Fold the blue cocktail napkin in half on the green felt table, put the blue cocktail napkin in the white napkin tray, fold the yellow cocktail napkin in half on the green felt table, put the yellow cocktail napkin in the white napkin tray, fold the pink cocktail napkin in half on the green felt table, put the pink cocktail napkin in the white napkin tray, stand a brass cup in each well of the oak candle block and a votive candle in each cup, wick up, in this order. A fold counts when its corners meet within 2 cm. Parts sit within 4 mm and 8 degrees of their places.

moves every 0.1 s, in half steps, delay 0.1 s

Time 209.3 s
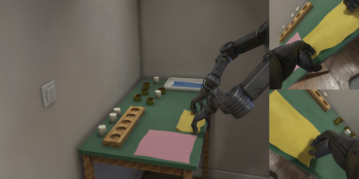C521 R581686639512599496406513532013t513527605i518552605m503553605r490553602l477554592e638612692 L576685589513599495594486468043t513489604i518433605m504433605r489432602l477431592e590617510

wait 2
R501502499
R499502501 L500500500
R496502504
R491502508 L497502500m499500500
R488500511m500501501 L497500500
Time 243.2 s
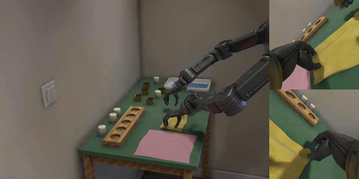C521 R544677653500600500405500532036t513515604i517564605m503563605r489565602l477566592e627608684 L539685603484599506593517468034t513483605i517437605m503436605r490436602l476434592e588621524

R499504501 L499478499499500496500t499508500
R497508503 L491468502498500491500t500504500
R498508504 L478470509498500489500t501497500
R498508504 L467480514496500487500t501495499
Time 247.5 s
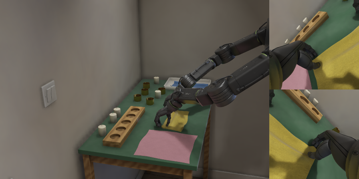C521 R544686653500600500405500532024t513520604i517558605m504557605r489556602l477562592e627613680 L529687608500600500595500468023t512479604i517444605m503444605r490444602l477443592e582616537

R511502498i500496500m500495500r500494500l500496500 L512502495t500496500i500505500m500505500r500506500l500505500
R511502498t500503500i500496500m500495500r500494500l500495500 L512502495t500497500i500505500m500505500r500506500l500505500
R513502496t500502500i500496500m500495500r500494500l500495500 L512500495t500497500i500505500m500505500r500506500l500505500
R511502498499500499500t500502500i500496500m500495500r500494500l500494500 L510500496t500498501i500505500m500505500r500506500l500505500
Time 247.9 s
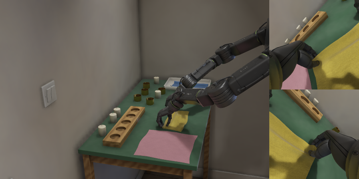C521 R545686653500600500405500532014t513526604i517553605m504551605r489549603l477557592e628613681 L530687608500600500595500468010t512473604i517450605m503450605r490451603l477449592e583617535

R509500498t500501501i500496500m500495500r500494499l500494500 L509502498t500498501i500505500m500505500r500506499l500505500
R507502499t499501501i500496500m500495500r500494499l500494500 Lt500497501i500506500m500506500r500506499l500505500
Rt499502501i500495500m500494500r500495500l500494500 Lt500495500i500507499m500507499r500506500l500505500
Rt499504500i500495500m500494499l500494499 L506502497t500494500i500508498m500508499r500504500l501505500
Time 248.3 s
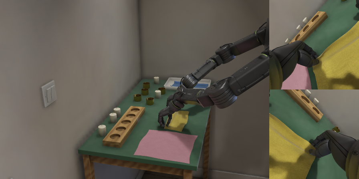C521 R546686652501600499405501532006t513529604i517549605m503547606r489542602l477550592e629613682 L531686608500600500595500468004t513470605i518453606m503453606r490458602l476455592e583617534

Rt500505500i500495500m500493499l500494499 Lt500492500i500504499m500508499
R504502499t500506500i500495500m500493499l500494500 Lt501488496i499509497m501505497
Rt500506500i500494499 Lt502475489i498516493m502510495l500501500
Rt500507499m500495498 Lt504465481i497523489m502513493
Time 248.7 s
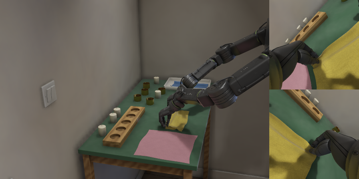C521 R546686652501600499405501532001t513531605i517544606m503544607r489539603l476542592e629613682 L531686608499600500595500468000t513469606i518455606m502457607r490462602l477460592e583617534

Rt501519493i499490496m501492496 Lt504464480m501513493
Rt503530486i498483493m502489494 L504502499i497522489
Rt504537480i498479490m502487493
hold
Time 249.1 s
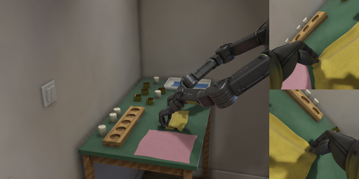C521 R546686652501600499405501532000t513532606i518543606m503543607r489539603l476540592e629613682 L531686607500600500595500468000t513467605i518457606m503458607r490462602l477460592e583617534

Rt504536480
hold
Rm502486493
R503498500 L501496499
R500492500501500501500 L500490500501502499500
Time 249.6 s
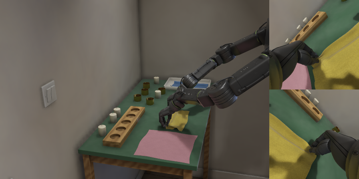C521 R546686652501600499405501532000t513532606i518543606m502542607r489539603l476540592e629613682 L531686607500600500595500468000t513467605i518457606m503458607r490462602l477460592e583617534

R499478501 L496476501
R494466503 L494464503
R493456504 L491454502
R491452502 L491450502
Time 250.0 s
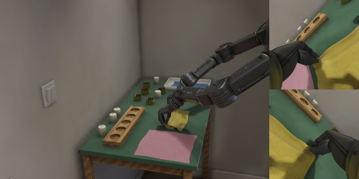C521 R546683653500600500405500532000t513534605i518543606m502541607r489538603l476540592e629612683 L530683608500600500594500467000t513467605i518457606m503458607r490462602l477460592e582616533

R491452502 L491450502499500499500
R491452502499500499500 L490452504
R490454504499500496500 L490454504499500496500
R493456504 L490458504499500496500
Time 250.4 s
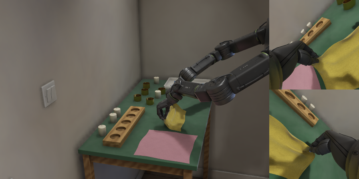C521 R544675653501600500405501532000t513534605i518543606m502541607r489538603l476540592e628609685 L529675608501600500594499467000t513467605i518457606m503458607r490462602l477460592e580613532

R494462503499500496500 L491462502499500496500
R496470501 L496470501
R499480501 L497480500
Re492486500 L500490500499500499500
